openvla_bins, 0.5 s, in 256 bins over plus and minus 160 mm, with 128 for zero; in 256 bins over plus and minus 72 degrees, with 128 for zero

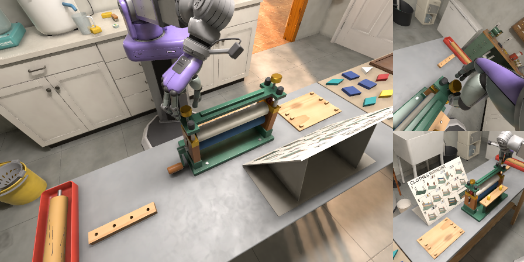R -30 -58 470, 7 64 77, -80 50 -34, 47, tips 15 17 122, 23 78 123, 7 79 123, -9 31 78, -18 32 70. Base. Camera 586, -7 -65 -76

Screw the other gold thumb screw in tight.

128 128 128 123 87 79 128 128 128 128 128 128 128 128 128 128 128 128 128 128 128 128 128 128 128
